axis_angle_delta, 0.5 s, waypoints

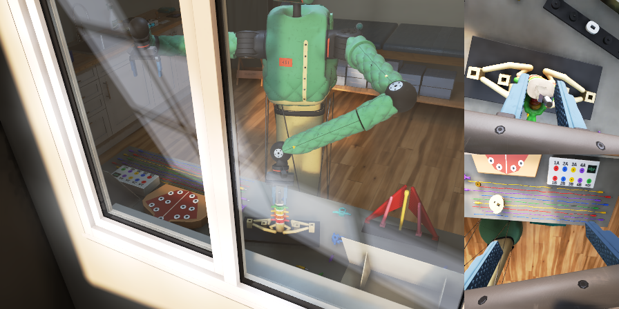R 443 -640 1391, 0 0 -100, 0 -100 0, 110. L 745 -9 958, 40 1 -91, 4 -100 0, 34. Base. Camera 2169 187 2097, -82 -22 -53, -22 97 -7

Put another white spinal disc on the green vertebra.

right position: 0.1 -0.1 -0.1
left position: 0.1 0.0 -0.5; rotation: -0.32 -0.95 0.04 0.1; gripper: 2.4
base: 0.0 0.0 0.0
